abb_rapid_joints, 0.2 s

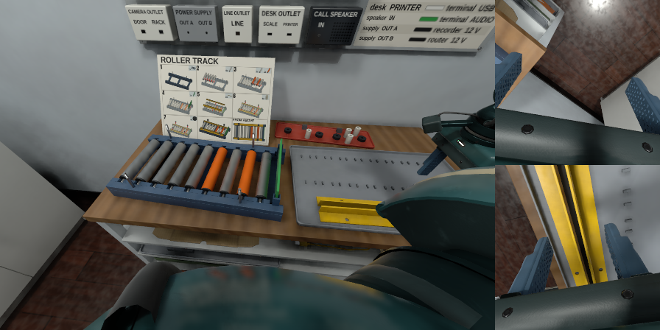R joints 61 132 -69 124 -75 79 -66, 174 -522 136, 0 0 -100, 87 -50 0, 55. L joints -25 131 31 98 126 -84 26, 433 341 257, 0 0 -100, 0 100 0, 110. Torso joints 324. Base. Head -24 45. Camera 103 -33 455, 64 -29 -71, -41 -91 0
T_ROB_R: MoveAbsJ [61.4,132.2,-69.3,124.2,-75.2,78.7,-66.3], vmax, fine, tool0;
T_ROB_R: g_MoveTo 55.5;
T_ROB_L: MoveAbsJ [-25.4,131.0,30.7,97.7,126.0,-84.2,25.6], vmax, fine, tool0;
T_ROB_L: g_MoveTo 110.0;
Set_torso [324.4];
Set_base [0.0,0.0,0.0];
Set_head [-24.2,45.2];

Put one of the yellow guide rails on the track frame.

T_ROB_R: MoveAbsJ [61.5,132.3,-69.6,124.4,-75.3,78.5,-66.3], vmax, fine, tool0;
T_ROB_R: g_MoveTo 15.5;
